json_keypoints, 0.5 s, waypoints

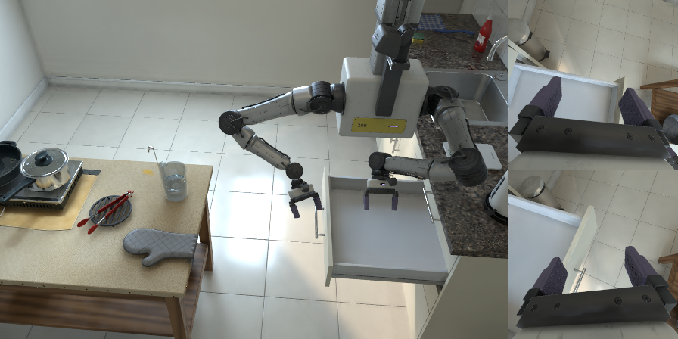R 291 -263 850, 65 35 -67, 47 -88 0, 94. L 358 1 962, 71 1 -71, 2 -100 0, 94. Base. Camera 1574 -418 2231, -74 -4 -67, -5 100 0
{"right": {"points": [212.6, -305.7, 929.9, 264.1, -213.2, 849.6, 318.2, -313.5, 849.6]}, "left": {"points": [273.3, -0.6, 1046.7, 359.2, -56.4, 962.1, 357.4, 57.5, 961.8]}, "base": [0.0, 0.0, 0.000]}

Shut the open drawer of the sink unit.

{"right": {"points": [240.4, -318.1, 884.9, 277.7, -217.3, 806.9, 347.6, -307.3, 807.2]}, "left": {"points": [273.3, -0.7, 1046.7, 359.1, -56.5, 962.1, 357.4, 57.4, 961.9]}, "base": [0.0, 0.1, 0.000]}
